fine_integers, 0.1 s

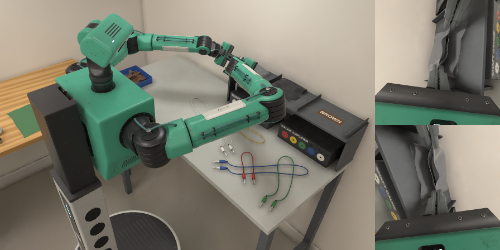R 803 -39 1087, 84 16 -51, 53 -8 84, 2. L 820 68 1096, 72 -52 -46, -51 5 -86, 2. Base. Camera -312 -880 1891, 49 59 -64, 77 -64 0
80279,-3897,108732,16474,16546,10915,209,82028,6774,109593,-13728,19935,-13825,219,0,0,0

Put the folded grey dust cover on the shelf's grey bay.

79511,-3626,107723,16443,16386,10953,0,81376,6845,108589,-13580,19963,-13866,5,-1,-2,0
